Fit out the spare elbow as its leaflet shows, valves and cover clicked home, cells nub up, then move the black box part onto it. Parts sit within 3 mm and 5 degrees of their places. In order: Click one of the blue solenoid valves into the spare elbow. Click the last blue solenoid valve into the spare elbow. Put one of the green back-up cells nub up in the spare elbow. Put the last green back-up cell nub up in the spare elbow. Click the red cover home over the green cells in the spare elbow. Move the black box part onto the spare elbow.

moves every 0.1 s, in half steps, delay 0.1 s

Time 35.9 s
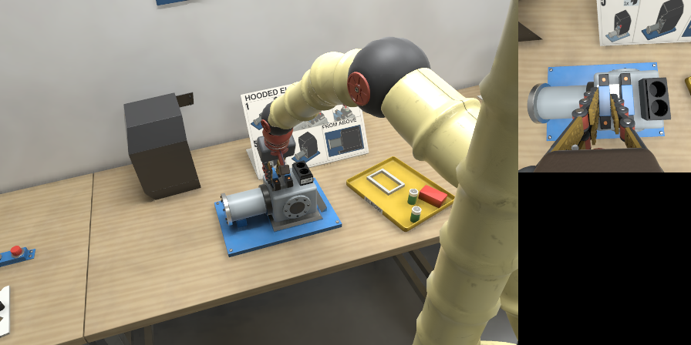C540 R499692484491592538597498526017e543568382

R504494495
R504492495
hold
hold
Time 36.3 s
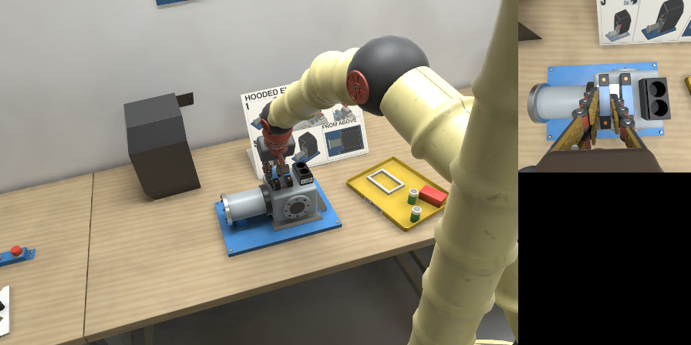C540 R499692484492592537597498526018e543568382

R503494496500500500515
R503496496500500500507
R503498496
hold
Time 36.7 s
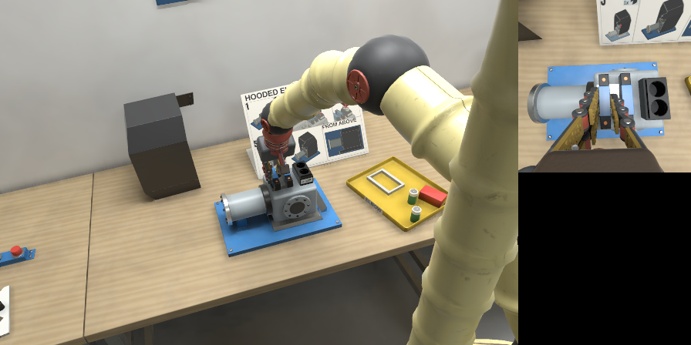C540 R499692484492592537597498526018e544568382

hold
hold
hold
hold
hold
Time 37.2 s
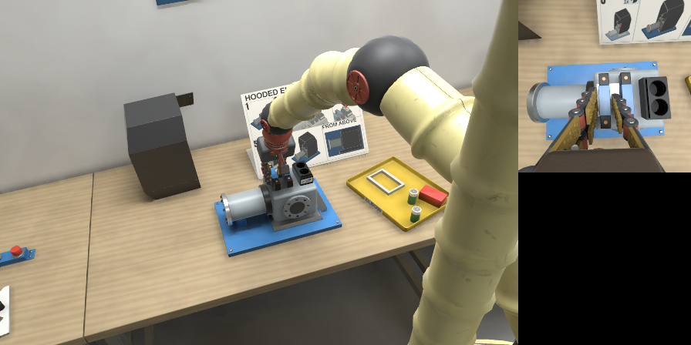C540 R499692484492593537597498526024e543568382

hold
R503496501
hold
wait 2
R503476496
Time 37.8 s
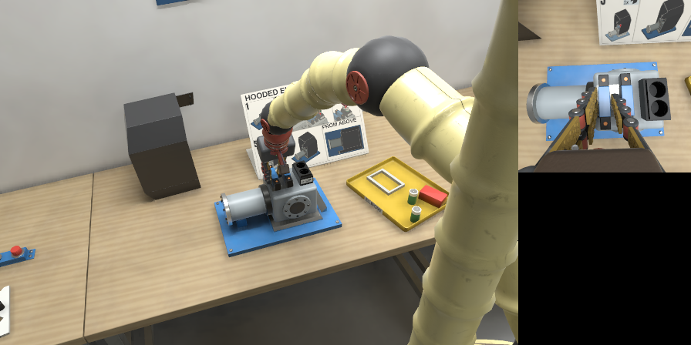C540 R499692484492593537597498526024e543568382

R507454496
R522432495
R545434491500500500521
R578450489
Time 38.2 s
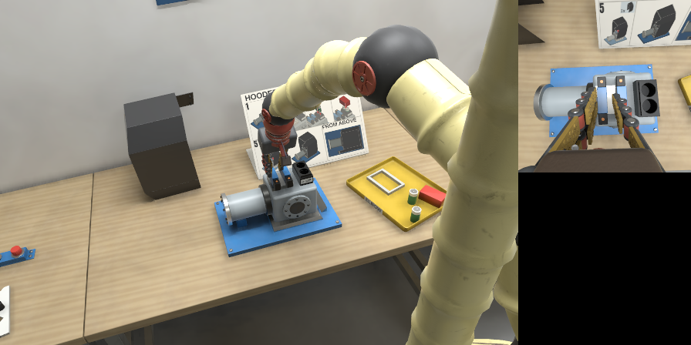C540 R500686484492592537597498526026e545564380

R601474485
R615500485
R614510487
R611520487497500499500
